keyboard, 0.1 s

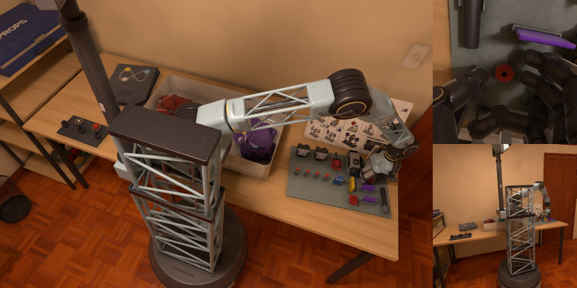R 732 1139 674, 0 100 0, -99 0 12, 40, tips 0 -33 176, 30 30 178, 0 30 178, -30 -25 119. Base. Camera 1181, 0 79 61, 100 0 0

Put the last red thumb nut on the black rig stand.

> f2 x1
